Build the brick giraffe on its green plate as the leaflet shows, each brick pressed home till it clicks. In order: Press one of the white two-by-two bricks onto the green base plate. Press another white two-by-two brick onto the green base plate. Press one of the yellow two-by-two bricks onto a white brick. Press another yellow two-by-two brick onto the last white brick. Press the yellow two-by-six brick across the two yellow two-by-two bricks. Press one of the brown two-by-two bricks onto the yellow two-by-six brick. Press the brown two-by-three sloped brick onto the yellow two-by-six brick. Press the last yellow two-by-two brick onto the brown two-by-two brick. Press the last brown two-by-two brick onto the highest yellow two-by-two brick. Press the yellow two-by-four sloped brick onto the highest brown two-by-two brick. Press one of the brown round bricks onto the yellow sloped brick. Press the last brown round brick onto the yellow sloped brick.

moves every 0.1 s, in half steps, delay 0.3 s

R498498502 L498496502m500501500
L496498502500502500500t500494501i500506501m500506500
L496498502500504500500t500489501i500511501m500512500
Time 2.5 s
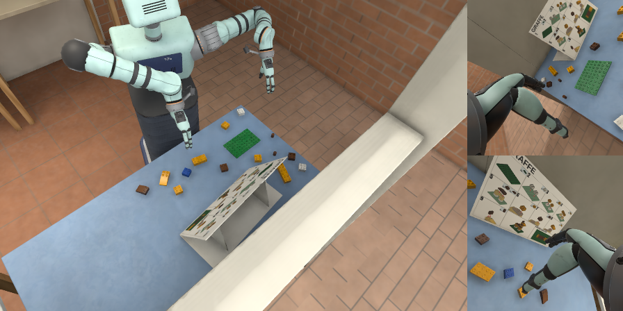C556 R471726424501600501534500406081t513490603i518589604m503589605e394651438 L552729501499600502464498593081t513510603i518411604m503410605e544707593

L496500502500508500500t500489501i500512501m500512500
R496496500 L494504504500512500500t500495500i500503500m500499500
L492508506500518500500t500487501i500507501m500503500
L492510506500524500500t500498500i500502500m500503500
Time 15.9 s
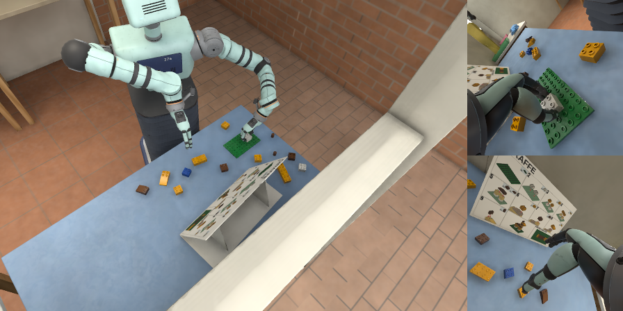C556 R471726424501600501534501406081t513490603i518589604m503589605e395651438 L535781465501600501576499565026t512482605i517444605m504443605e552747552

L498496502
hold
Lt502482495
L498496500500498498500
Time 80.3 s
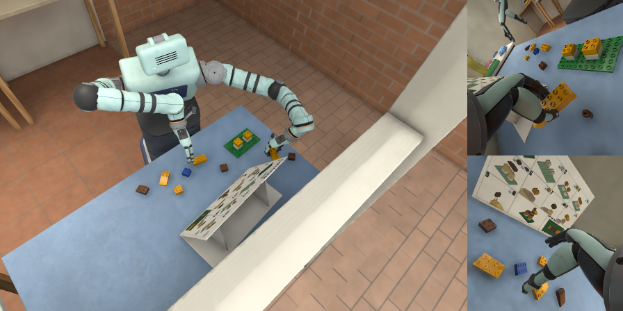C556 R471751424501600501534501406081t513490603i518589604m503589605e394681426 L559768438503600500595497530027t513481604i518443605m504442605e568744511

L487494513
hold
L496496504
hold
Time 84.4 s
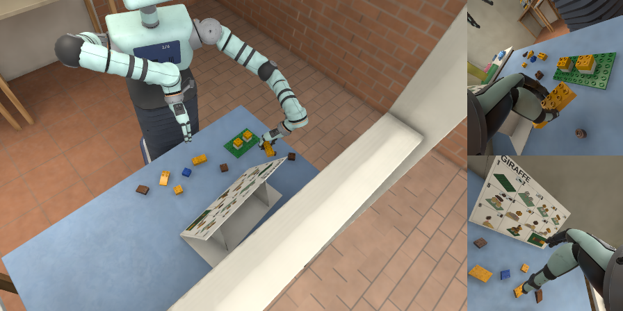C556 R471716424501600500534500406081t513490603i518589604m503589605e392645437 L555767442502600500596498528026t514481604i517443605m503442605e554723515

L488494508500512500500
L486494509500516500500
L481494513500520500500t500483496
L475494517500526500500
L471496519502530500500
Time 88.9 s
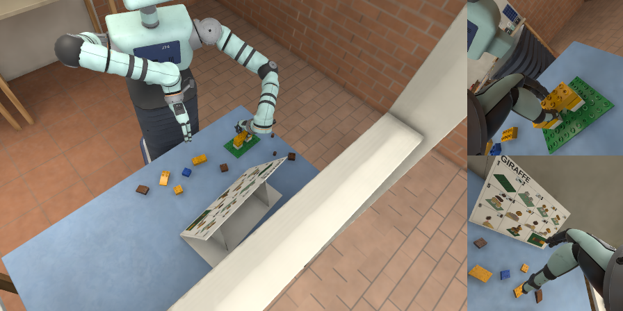C556 R471716424501600500534500406081t513490603i518589604m503589605e392645437 L529771461501600500571499429026t513481604i517443605m503442605e554722513

L498500502
hold
hold
L498502502t503475492i500516495m501508498
L498504502t503471489i500519493m501510497
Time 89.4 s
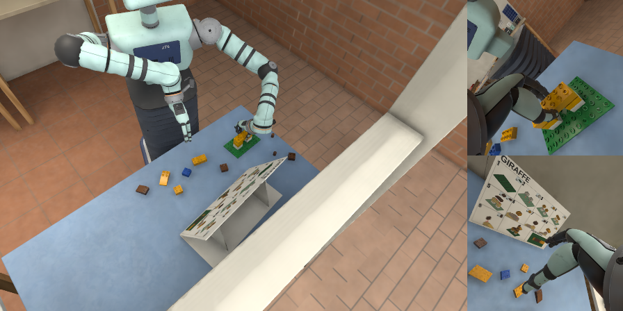C556 R470716424501600500534500406081t513490603i518589604m503589605e392645437 L529772461501600500571499429026t513481604i518443605m504442605e553722514

L498506502t503470489i499520493
L498508502
L498508502t503470489
L498510502
L498512502
L498514502
L498516502
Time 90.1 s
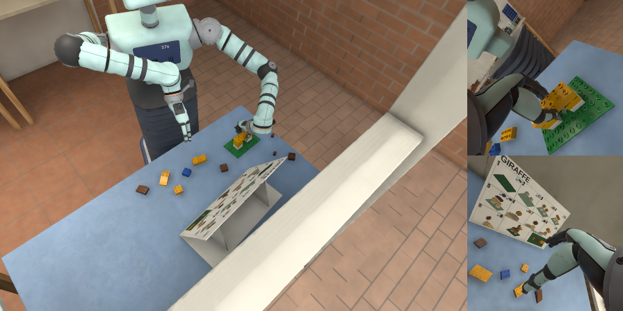C556 R470716424501600500534500406081t513490603i518589604m503589605e392645437 L529772461501600500571499429025t513481604i516443605m504443605e553722514

L498518502
L498516502
L498516502
hold
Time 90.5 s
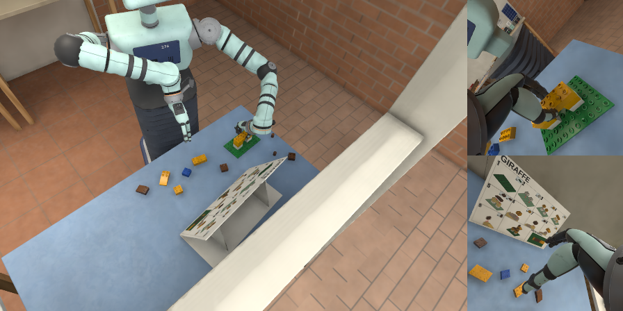C556 R470716424501600500534500406081t513490603i518589604m503589605e392646437 L529773461501600500571499429025t513481604i516443605m504443605e553723513

L498516502
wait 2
L498512502t502473491i501517495m499509497
L498510502t502476493i501515496m499508498
L498510502t502478493i501514496m500507498
Lt502479494i500513496m500507498
Lt502480495i500512497
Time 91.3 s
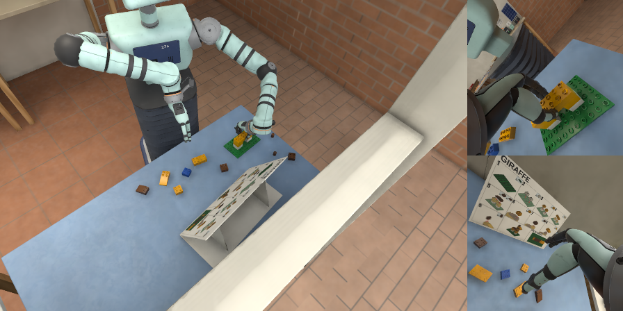C556 R470716424501600500534500406081t513490603i518589604m503589605e392646437 L529773461501600500571499429026t513481604i517443605m504443605e553723513

Lt501480495m500506498
L498508502t501481495i499511497
L498504502
L498502502
L498498502t501482496m500506499
L498496502
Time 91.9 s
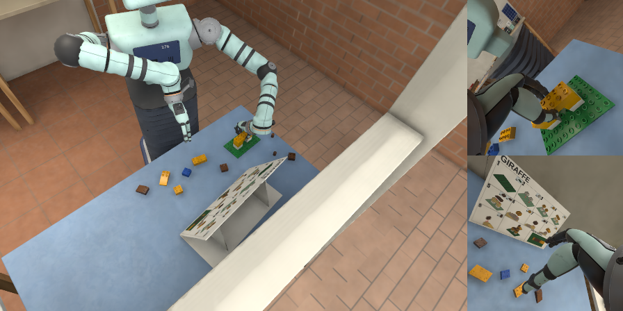C556 R470716424501600500534500406081t513490603i518589604m503589605e392646437 L529773461501600500571499429026t513482604i517443605m504443605e553723513

L498494502i500511497
L498492502
hold
hold
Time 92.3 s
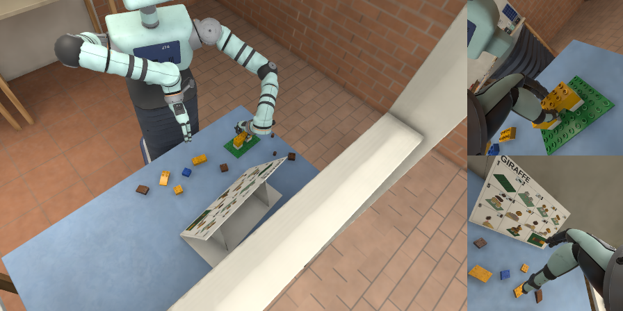C556 R471716424501600500534500406081t513490603i518589604m503589605e392645437 L529773462501600500571499429026t513482604i517443605m504443605e553722514

hold
L498500500
L498502500
hold
hold
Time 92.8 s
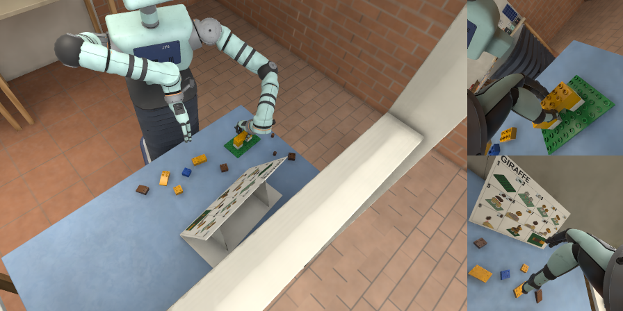C556 R471716424501600500534500406081t513490603i518589604m503589605e392645437 L529772461501600500571499429026t513482604i517443605m504443606e553722514

Lt501491498i500505499m500503499
Lt500499500i500500501m500501500
Lt500501500i500499500m500499500
Lt500501500i500499500m500498500
Lt500502500i500498499m500497500
Lt500502500i500497500m500497500
Lt500508500i500491500m500491500
Li500491500m500491500
Lt500505500i500493500
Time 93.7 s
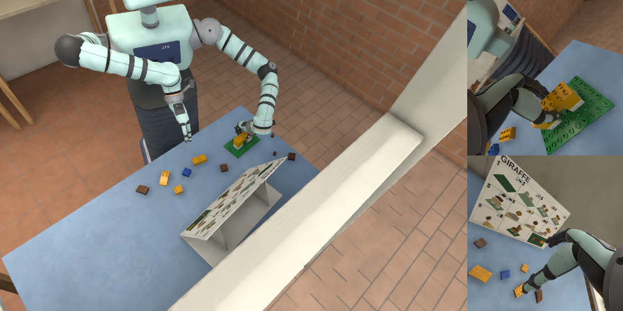C556 R471716424501600500534500406081t513490603i518589604m503589605e392645437 L529773461501600500571499429033t513485605i517440605m504439606e553722514

hold
hold
hold
hold
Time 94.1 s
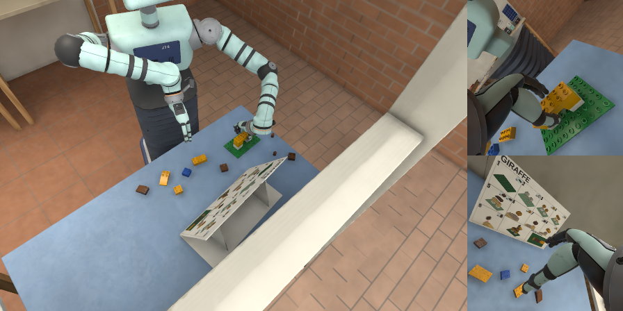C556 R471716424501600500534500406081t513490603i518589604m503589605e392645437 L529773461501600500571499429048t512492605i517431605m504430606e553722514

hold
L498494502
L498488502
L498478502
L498466500
L500460500500496500500
L506462498500490500500
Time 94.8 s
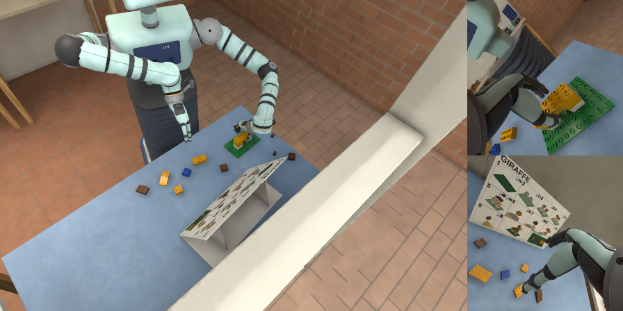C556 R471716424501600500534500406081t513490603i518589604m503589605e392645437 L529771461501600500571499429048t512492605i517431605m504430606e554721514

L516474497502482500500
L522488493500474500500
L526496491500468500500
L526498493500466500500
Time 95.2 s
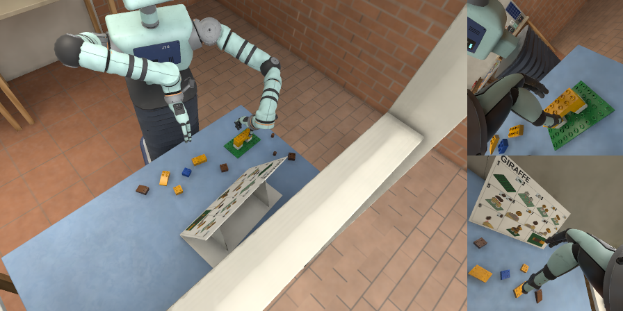C556 R470716424501600500534500406081t513490603i518589604m503589605e392645437 L531764461501600501576499435048t512492605i517431605m504430606e556716514

L526498493500468500500
L526496491500468500500
L526498491500468498500
L528498493498468498500
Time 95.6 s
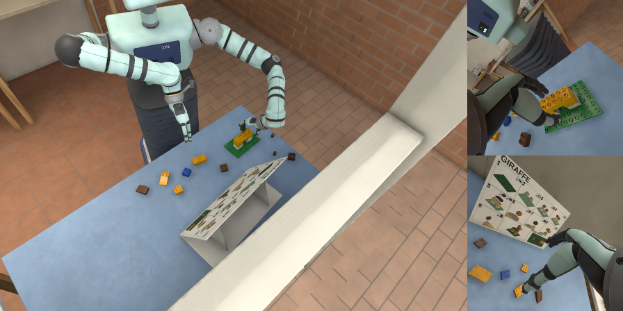C556 R471716424501600500534500406081t513490603i518589604m503589605e392645437 L538764458501600501590500455048t512492605i517431605m504430606e557716517

L526498493498468500500
L526496493500468500500
L526496493500468498500
L526498491498468498500
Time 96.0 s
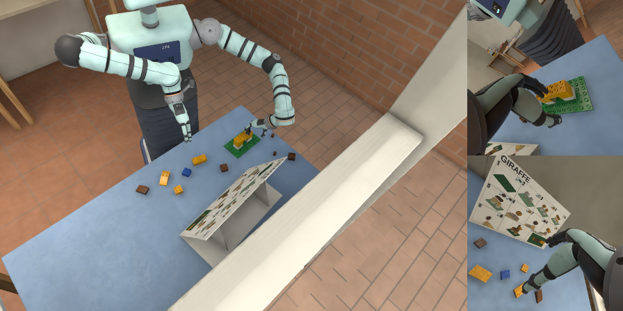C556 R471716424501600500534500406081t513490603i518589604m503589605e392645437 L544764456501600501598500479048t512492605i517431605m504430606e558716520

L526498491498468500500
L526496493500466500500
L526496493500466498500
L526496491500468498500
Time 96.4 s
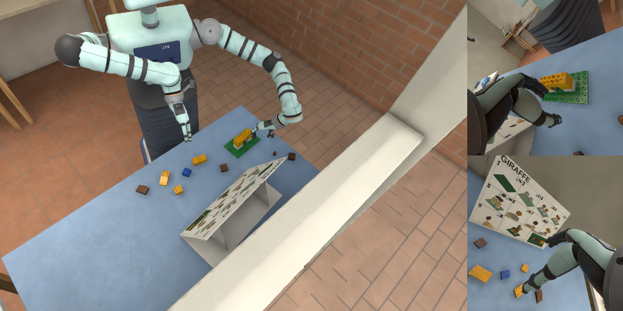C556 R471716424501600500534500406081t513490603i518589604m503589605e392645437 L551764454501600501600499504048t512492605i517431605m504430606e558716523

L526496491500468500500
L526498491498468500500
L526498493498468498500
L526496493500468498500
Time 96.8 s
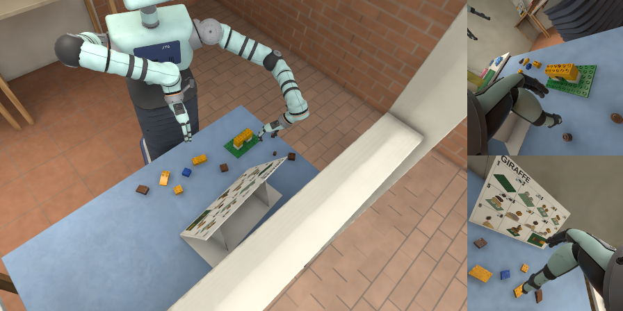C556 R471716424501600500534500406081t513490603i518589604m503589605e392645437 L558764452500600502596499529048t512492605i517431605m504430606e559716525

L526496491500468498500
L524498491498468498500
L524496491498468500500
L526496491500468500500
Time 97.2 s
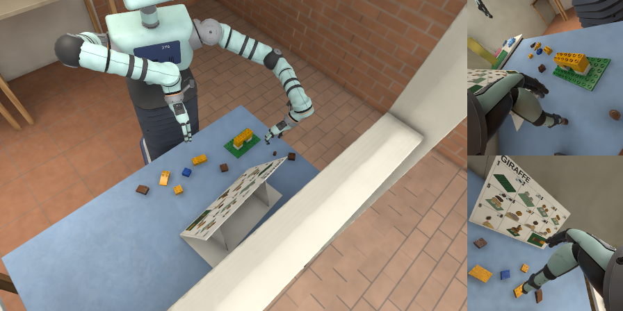C556 R471716424501600500534500406081t513490603i518589604m503589605e392645437 L565764449501600502585498552048t512492605i517431605m504430606e560716527

L526496493500468498500
L526496493498468498500
L526496491498468500500
L526498491500468500500
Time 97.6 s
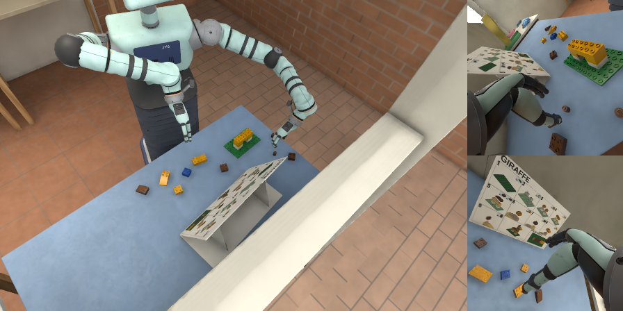C556 R471716424501600500534500406081t513490603i518589604m503589605e392645437 L571764447500600502570498571048t512492605i517431605m504430606e560715529

L526498491500466498500
L526496491500466498500
L526496493500468498500
L526496493498468498500
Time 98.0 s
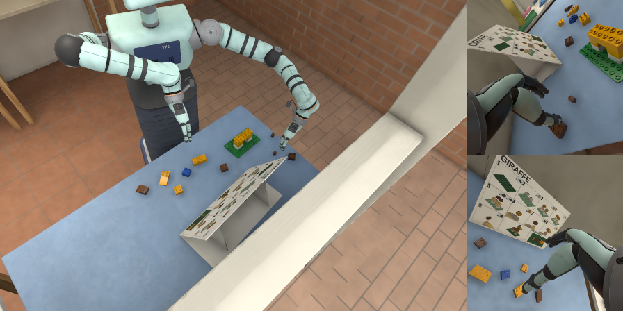C556 R471716424501600500534500406081t513490603i518589604m503589605e392645437 L578765445500600502550498587048t512492605i517431605m504430606e560715530

L524498493498468498500
L524502493500470500500
L518514493500476500500
L510534496500486498500
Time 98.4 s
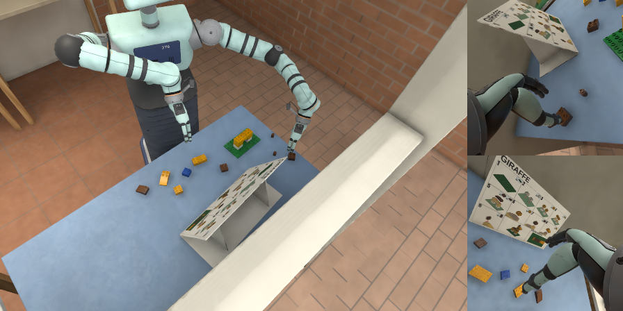C556 R471716424501600500534500406081t513490603i518589604m503589605e392645437 L584765443500600502527498596048t513492605i517431605m504430606e561714531

L504544500500494498500e492518488
L500542502
L498532502
L496520500
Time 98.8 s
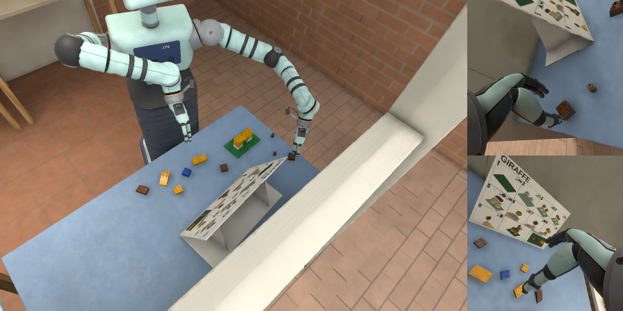C556 R471716424501600500534500406081t513490603i518589604m503589605e392645437 L588772442499600502515498599048t512492605i517431605m504430606e560716529

L496508500
hold
hold
hold
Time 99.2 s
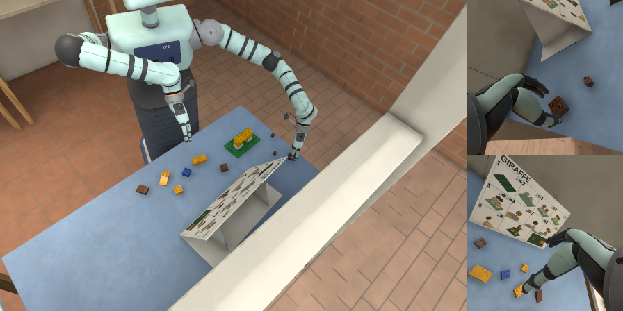C556 R471716424501600500534500406081t513490603i518589604m503589605e392645437 L588778442500600502514498599048t512492605i517431605m504430606e559719528

L498498502
L498502502
L496508502
L496512502
L498514502
L498514502500498500500
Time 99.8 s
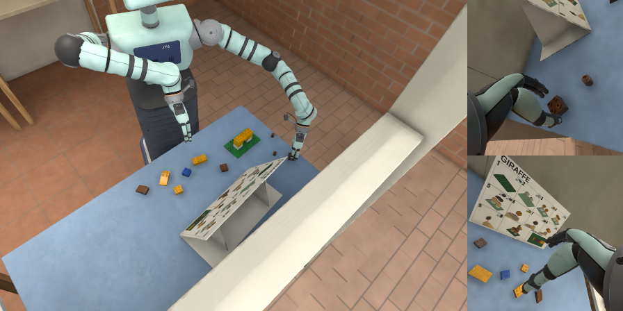C556 R471716424501600500534500406081t513490603i518589604m503589605e392645437 L588779442500600502514498599048t512492605i517431605m504430606e558720528

L496510502
L498504502
hold
hold
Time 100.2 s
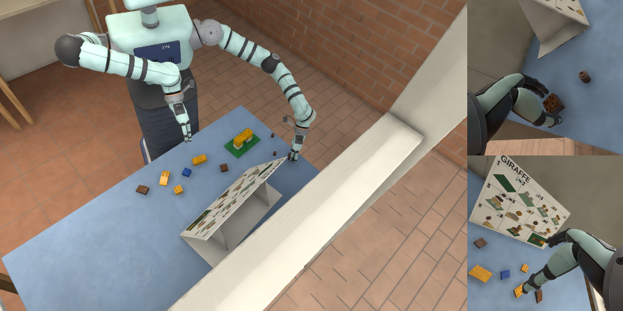C556 R471716424501600500534500406081t513490603i518589604m503589605e392645437 L588783442499600502514498599048t512492605i517431605m504430606e557722527

Lt500496500i500503500m500503500
Lt500494500i500505500m500506500
hold
Lt500495500i500505500m500506500
Lt500496500i500505500m500506500
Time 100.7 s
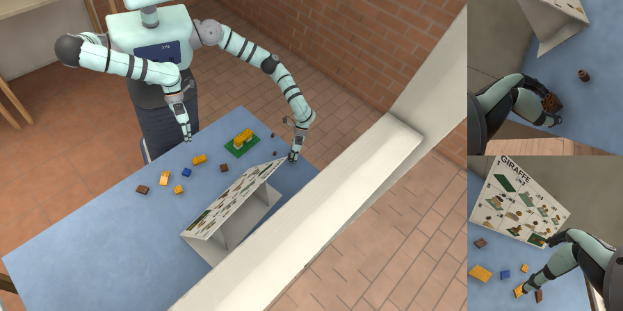C556 R471716424501600500534500406081t513490603i518589604m503589605e392645437 L588783442500600502514498599045t513490605i517432605m504432606e557722527

Lt500496500i500505500m500506500
Lt500496500i500505500m500506500
Lt500495500i500505500m500506500
Lt500500499i500506500m500501499
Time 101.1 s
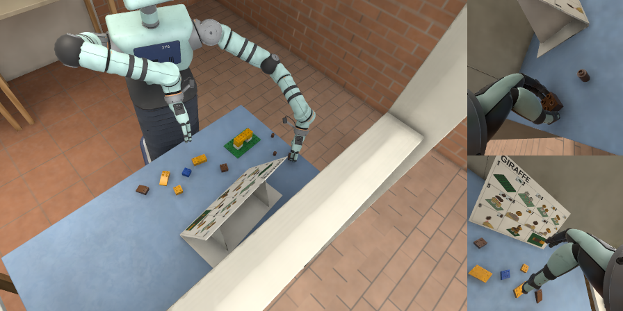C556 R471716424501600500534500406081t513490603i518589604m503589605e392645437 L588783442500600502514498599033t513484605i517439605m504439606e557722527

Lt500494499i500504499m500503499
Lt501486497i500506498m500504498
Lt502480496i500508497m500506498
L496496502
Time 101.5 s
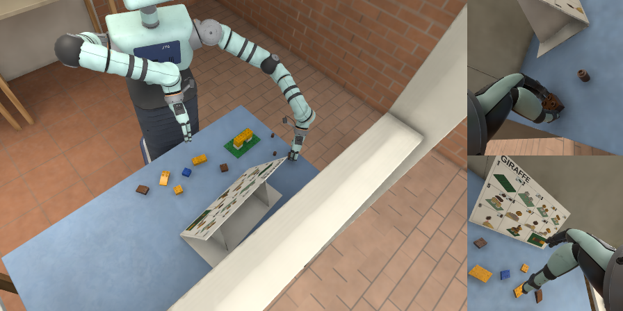C556 R471716424501600500534500406081t513490603i518589604m503589605e392645437 L588783442500600502514498599029t513484605i517443606m504443606e557722527

Li500510497m500507498
L498494502i500511497
L498488502
L498482502
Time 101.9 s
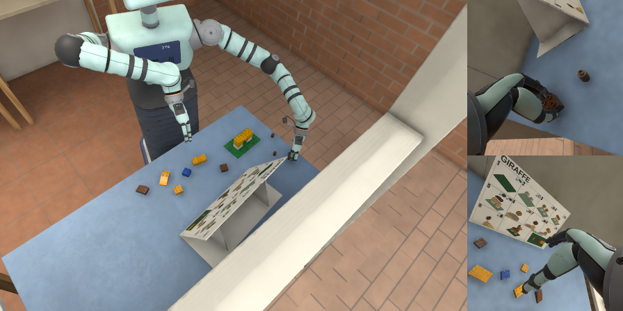C556 R471716424501600500534500406081t513490603i518589604m503589605e392645437 L588783442500600502514498599027t513482605i518442605m504443606e557722527

L496470502
L496454500
L498440502
L492432504500502500500
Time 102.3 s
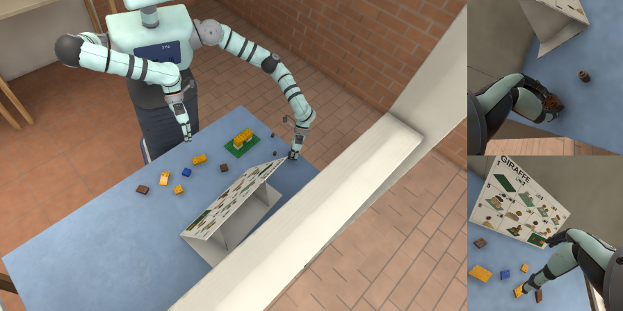C556 R471716424501600500534500406081t513490603i518589604m503589605e392645437 L588781442500600502514498599027t513482605i518443605m504443606e558721528

L474436507498508500500
L454450510500514500500
L433468515500518500500
L417482519500524500500
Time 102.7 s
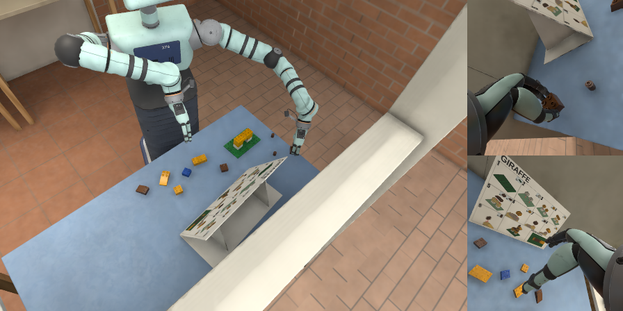C556 R471716424501600500534500406081t513490603i518589604m503589605e392645437 L587769443500600502515498599027t513482605i518443605m504443606e561714532

L411490518500526502500
L409492518500526502500
L409492518500526502500e502490510
L411492518502528502500
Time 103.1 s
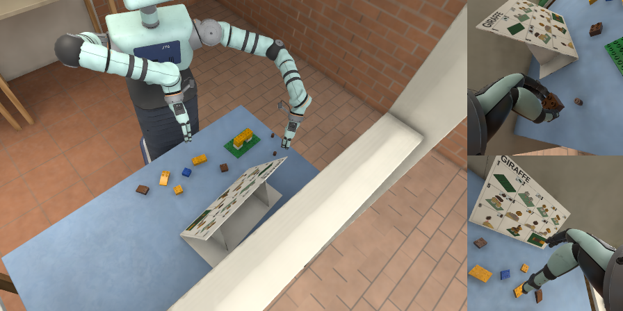C556 R471716424501600500534500406081t513490603i518589604m503589605e392645437 L571763446501600501530498595026t513482605i518443605m503443606e562710539

L409490518500528502500
L407490518500526500500
L409488518500526500500
L413490518500526502500
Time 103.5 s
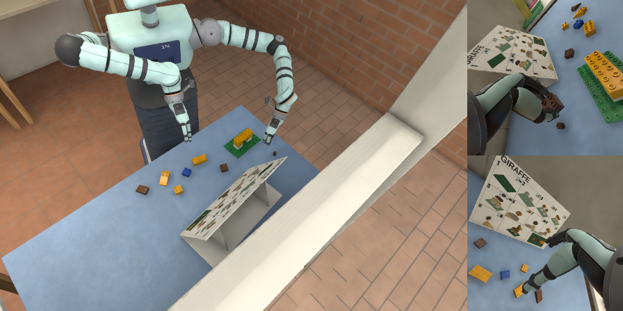C556 R471716424501600500534500406081t513490603i518589604m503589605e392645437 L552762449501600502548498588026t513482605i518443605m503443606e562708542

L421496515502524502500
L431500513502520502500
L454510510500514502500
L474518505500508500500
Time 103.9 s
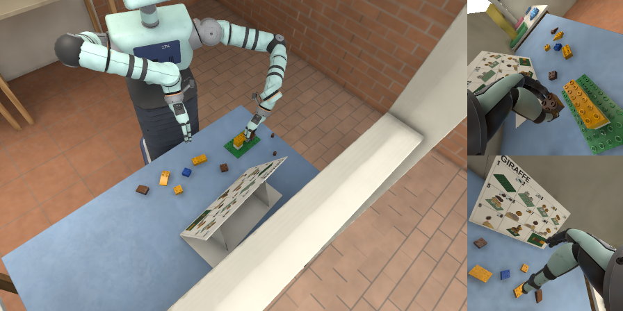C556 R471716424501600500534500406081t513490603i518589604m503589605e392645437 L533760453502600501564498577026t513482605i518443605m503443606e562709541

L488518504500504500500
L494512502
L498506502
hold
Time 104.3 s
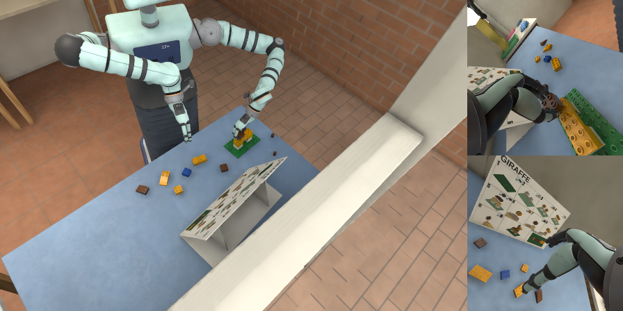C556 R471716424501600500534500406081t513490603i518589604m503589605e392645437 L524764454502600502571498571026t513482605i518443605m503443606e562712540

hold
hold
L498496500500504500500
L498498500500506500500
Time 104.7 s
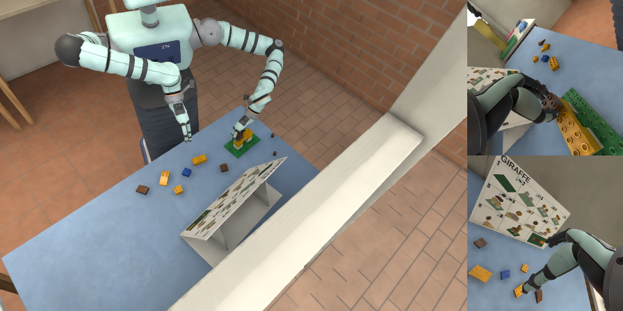C556 R471716424501600500534500406081t513490603i518589604m503589605e392645437 L524765455501600501571498570026t513482605i518443605m503443606e562713540

L498500500500504500500
L496500500
L496500502
L498502502
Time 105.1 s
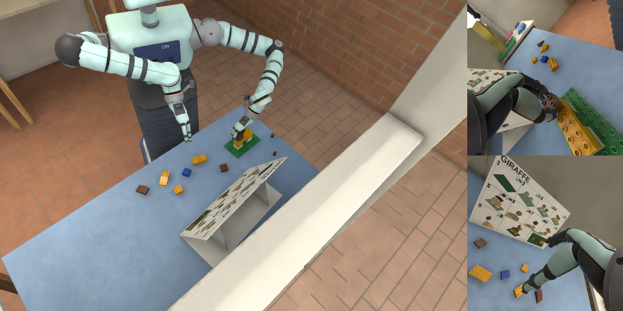C556 R471716424501600500534500406081t513490603i518589604m503589605e392645437 L524766454501600502573498568026t513482605i518443605m503443606e561713539

L498502502
hold
L498500502
L498502500
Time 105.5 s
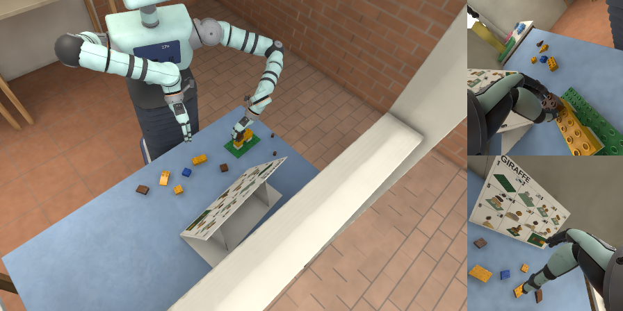C556 R471716424501600500534500406081t513490603i518589604m503589605e392645437 L524767454501600501573498568026t513482605i518443605m503443606e561714539

hold
hold
hold
L498502502
L498504502
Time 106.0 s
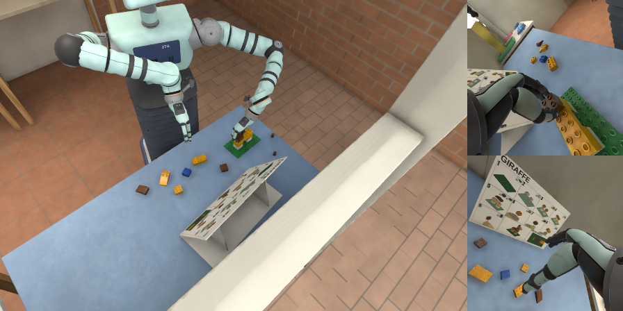C556 R471716424501600500534500406081t513490603i518589604m503589605e392645437 L524767454501600501573498568026t513482605i518443605m503443606e561714539

L498506500
L498508500
L498508502
L500508502
L500508502
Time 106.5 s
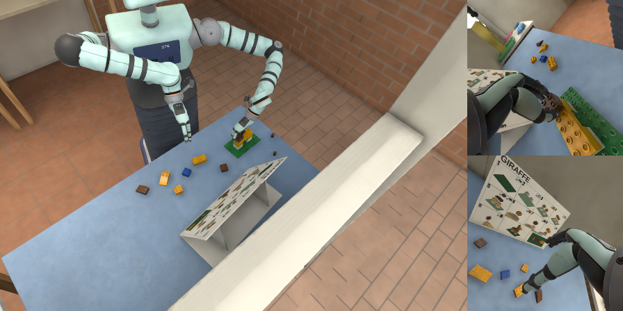C556 R470716424501600500534500406081t513490603i518589604m503589605e392645437 L524767454501600501573498568026t513482605i518443605m503443606e561714539

L498510502
L500512502
L500512502
hold
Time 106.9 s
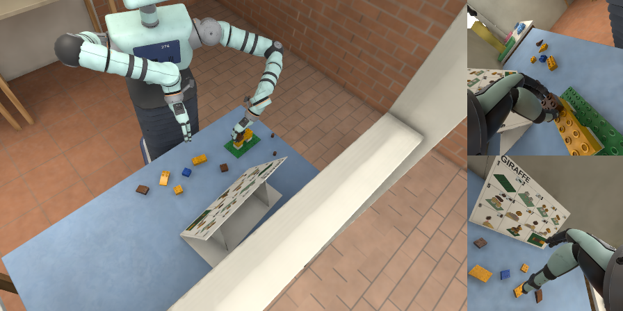C556 R470716424501600500534500406081t513490603i518589604m503589605e392645437 L524768454501600501573498568026t513482605i518443605m503443605e561715539

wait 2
L500506502
L500502502
L500498502
L500494502
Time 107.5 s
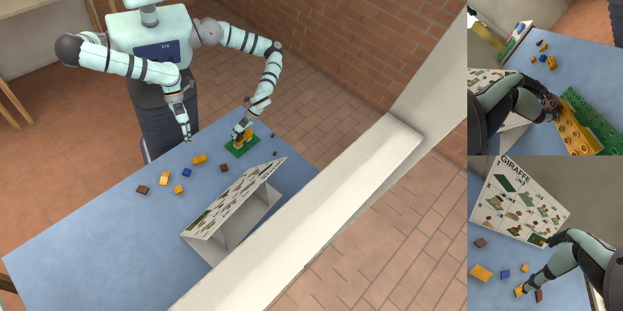C556 R470716424501600500534500406081t513490603i518589604m503589605e392645437 L524768454501600501573498568026t513482605i518443605m503444605e561715539

L498492502t500482496i499510498
L498490502
hold
hold
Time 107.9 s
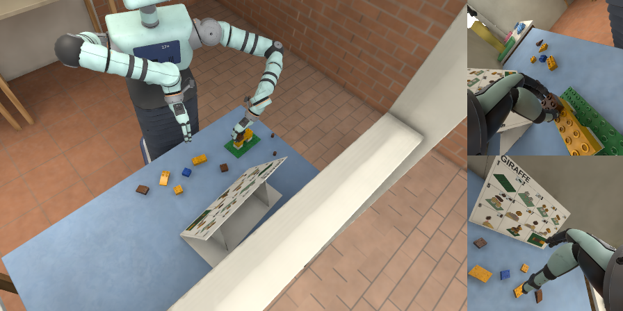C556 R471716424501600500534500406081t513490603i518589604m503589605e392645437 L524768454501600502573498568026t513482605i518443605m503443606e561714539

hold
hold
L498500500
L498502500
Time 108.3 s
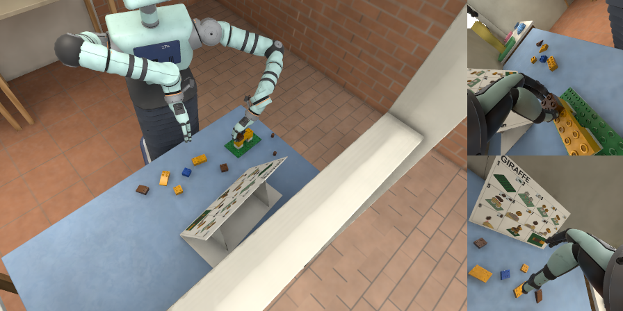C556 R471716424501600500534500406081t513490603i518589604m503589605e392645437 L524767454501600501573498568026t512482605i518443605m503443606e561714539

L498500502
hold
L498498502
hold
hold
